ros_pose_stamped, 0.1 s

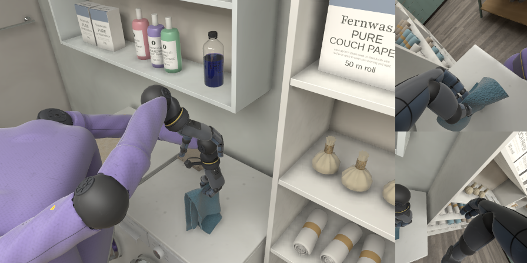R 490 73 510, 0 0 -100, 100 0 0, 83, tips 17 -11 104, 26 92 107, 7 92 107. L 506 245 193, -32 34 -88, -60 65 47, 5, tips 16 -17 106, 26 -37 105, 7 -37 105. Camera 478 -628 1062, 1 82 -57, 100 -4 -5
right_pose: {position: {x: 0.4900, y: 0.0727, z: 0.5099}, orientation: {x: 0.707, y: 0.707, z: -0.001, w: 0.000}}
right_gripper: {position: 0.0826}
right_thumb: {thumb_x: 0.0167, thumb_y: -0.0108, thumb_z: 0.1042}
right_index: {index_x: 0.0263, index_y: 0.0918, index_z: 0.1066}
right_middle: {middle_x: 0.0072, middle_y: 0.0918, middle_z: 0.1066}
left_pose: {position: {x: 0.5062, y: 0.2447, z: 0.1930}, orientation: {x: 0.356, y: -0.903, z: -0.224, w: 0.091}}
left_gripper: {position: 0.0049}
left_thumb: {thumb_x: 0.0156, thumb_y: -0.0167, thumb_z: 0.1055}
left_index: {index_x: 0.0263, index_y: -0.0373, index_z: 0.1048}
left_middle: {middle_x: 0.0072, middle_y: -0.0373, middle_z: 0.1048}

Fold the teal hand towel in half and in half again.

right_pose: {position: {x: 0.4897, y: 0.0728, z: 0.5099}, orientation: {x: 0.707, y: 0.707, z: -0.001, w: 0.001}}
left_pose: {position: {x: 0.4910, y: 0.2651, z: 0.1834}, orientation: {x: 0.357, y: -0.905, z: -0.214, w: 0.088}}
left_gripper: {position: 0.0000}
left_thumb: {thumb_x: 0.0197, thumb_y: -0.0520, thumb_z: 0.0925}
left_index: {index_x: 0.0263, index_y: -0.0193, index_z: 0.0918}
left_middle: {middle_x: 0.0072, middle_y: -0.0282, middle_z: 0.0996}
